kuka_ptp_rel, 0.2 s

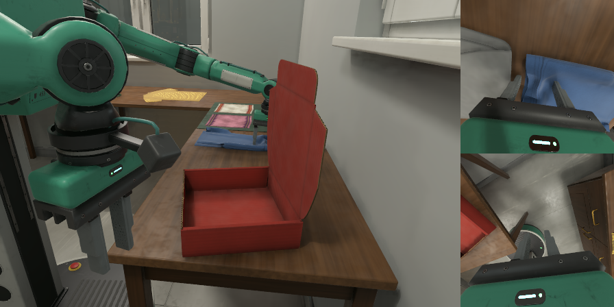R joints 68 88 -76 123 -95 83 -124, 419 -449 170, 1 0 -100, -34 -94 0, 30. L joints 65 38 -77 67 75 -84 -68, 681 326 16, -9 1 -100, -99 10 9, 67. Torso joints 651. Base. Camera 554 -714 404, 0 92 -39, 100 1 2

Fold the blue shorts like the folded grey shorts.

R: PTP_REL {A1 0.00, A2 0.05, A3 0.00, A4 0.04, A5 0.01, A6 -0.02, A7 -0.01}
L: PTP_REL {A1 -0.05, A2 0.20, A3 0.11, A4 0.39, A5 0.09, A6 0.03, A7 0.16}
L: GRIP(63.1)
